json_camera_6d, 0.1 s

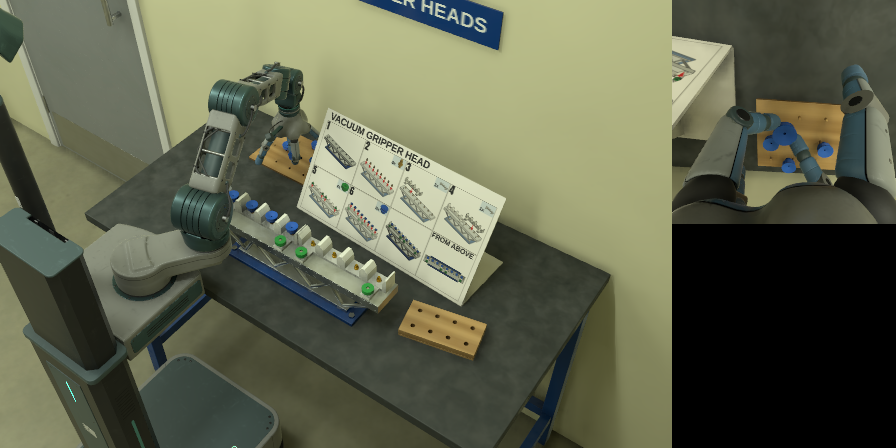R -121 -198 2297, 3 70 71, -21 -69 69, 23, tips 0 -20 156, 101 0 154, 0 22 157, -101 0 154. Base. Camera 1579, -3 -70 -71
{"arm": {"position": [-0.121, -0.198, 2.297], "rotation": [-0.977, 0.174, -0.123, -0.210, -0.694, 0.688], "gripper": 0.023, "thumb": [0.000, -0.020, 0.156], "index": [0.101, 0.000, 0.154], "middle": [0.000, 0.022, 0.157], "ring": [-0.101, 0.000, 0.154]}, "base": [0.000, 0.000, 0.000]}

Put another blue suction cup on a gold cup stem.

{"arm": {"position": [-0.162, -0.219, 2.282], "rotation": [-0.980, 0.164, -0.114, -0.197, -0.696, 0.691], "gripper": 0.008, "thumb": [0.000, -0.003, 0.147], "index": [0.099, 0.000, 0.155], "middle": [0.000, -0.008, 0.139], "ring": [-0.099, 0.000, 0.155]}, "base": [0.000, 0.000, 0.000]}
